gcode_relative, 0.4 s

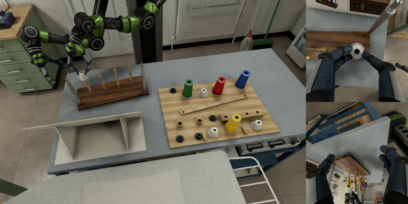R 346 -602 96, 14 39 -91, -94 33 0, 110, tips 0 -65 146, 12 62 147, -12 63 147. L 456 -440 177, 44 -4 -90, -5 -100 2, 19, tips 0 19 145, 12 -18 146, -12 -18 146. Base. Camera 1207 -209 813, -59 10 -80, 21 98 -4

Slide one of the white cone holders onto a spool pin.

T1 G91 G1 X0.0 Y0.0 Z0.0 A0.0 B0.0 C0.0 S110.3
T2 G91 G1 X2.2 Y1.4 Z-27.4 A-0.4 B-2.1 C0.0 S4.8
